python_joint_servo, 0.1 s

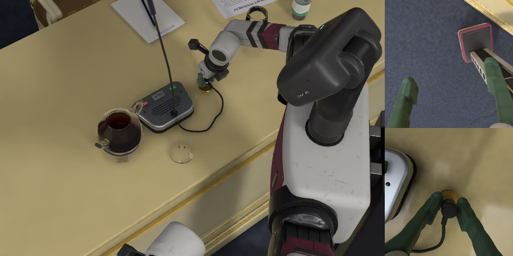R joints -10 49 63 -132 49 -156, 288 -526 40, 19 -20 -96, -71 -71 1, 20. L joints 4 130 126 -54 71 -150, 272 286 475, 0 0 -100, 0 -100 0, 100. Torso joints 880. Camera 242 641 1553, 3 -55 -84, -99 -14 5
right.servo_j([-0.178, 0.848, 1.107, -2.301, 0.852, -2.720])
right.gripper.move(0.020)
left.servo_j([0.074, 2.275, 2.207, -0.934, 1.237, -2.620])
left.gripper.move(0.100)
torso.move(0.880)

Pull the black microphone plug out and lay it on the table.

right.servo_j([-0.214, 0.877, 1.191, -2.302, 0.887, -2.664])
right.gripper.move(0.000)
left.servo_j([0.069, 2.283, 2.207, -0.929, 1.229, -2.623])
